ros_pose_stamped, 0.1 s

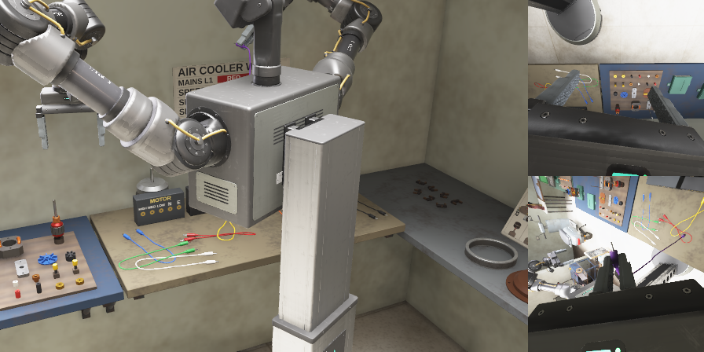R 433 -389 620, 20 70 -69, 4 -71 -70, 11. L 359 303 505, 0 0 -100, 64 77 0, 110. Base. Camera -736 1063 969, 55 -74 -39, -80 -60 2
right_pose: {position: {x: 0.4333, y: -0.3893, z: 0.6201}, orientation: {x: -0.918, y: 0.019, z: -0.102, w: 0.382}}
right_gripper: {position: 0.0106}
left_pose: {position: {x: 0.3588, y: 0.3029, z: 0.5054}, orientation: {x: 0.342, y: 0.940, z: 0.000, w: 0.000}}
left_gripper: {position: 0.1100}
base: {forward: 0.0000, left: 0.0000, turn_left: 0.000}

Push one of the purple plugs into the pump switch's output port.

right_pose: {position: {x: 0.4307, y: -0.4137, z: 0.5809}, orientation: {x: -0.918, y: 0.019, z: -0.101, w: 0.382}}
right_gripper: {position: 0.0070}
left_pose: {position: {x: 0.3587, y: 0.3019, z: 0.5057}, orientation: {x: 0.342, y: 0.940, z: 0.001, w: 0.000}}
base: {forward: -0.0001, left: 0.0000, turn_left: 0.000}
